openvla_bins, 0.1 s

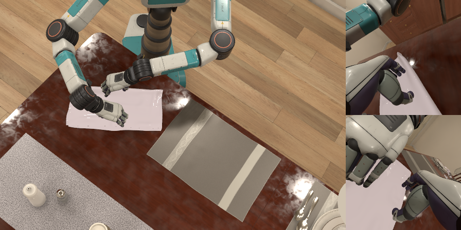R -245 6 1615, -13 40 91, 99 6 11, 64, tips 15 8 122, 21 87 123, 4 87 123, -13 87 119, -28 88 105. L -240 -113 1668, -12 40 91, 99 5 11, 55, tips 15 -12 122, 21 -83 123, 4 -83 123, -13 -83 119, -28 -84 106. Camera 1557, 12 -40 -91

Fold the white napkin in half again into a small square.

126 130 133 128 128 128 179 128 128 128 128 128 128 128 128 128 128 128 128 128 128 128 128 131 134 128 128 128 152 128 128 128 128 128 128 128 128 128 128 128 128 128 128 128
